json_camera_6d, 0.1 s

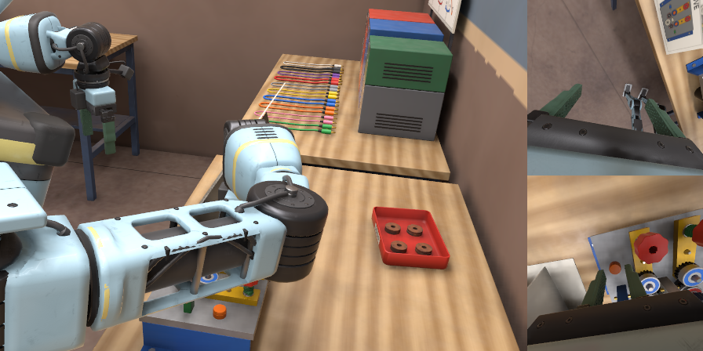R -42 124 979, -6 89 44, -17 43 -89, 34. L -358 -80 1115, -6 89 45, 62 38 -68, 110. Base. Camera 654, 6 -89 -45
{"right": {"position": [-0.042, 0.124, 0.979], "rotation": [0.984, 0.127, -0.127, -0.170, 0.429, -0.887], "gripper": 0.034}, "left": {"position": [-0.358, -0.080, 1.115], "rotation": [0.781, -0.240, 0.577, 0.622, 0.380, -0.684], "gripper": 0.110}, "base": [0.000, 0.000, 0.000]}

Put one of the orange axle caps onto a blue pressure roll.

{"right": {"position": [-0.043, 0.136, 0.986], "rotation": [0.984, 0.126, -0.128, -0.170, 0.431, -0.886], "gripper": 0.034}, "left": {"position": [-0.358, -0.081, 1.115], "rotation": [0.781, -0.240, 0.577, 0.622, 0.380, -0.684], "gripper": 0.110}, "base": [0.000, 0.000, 0.000]}
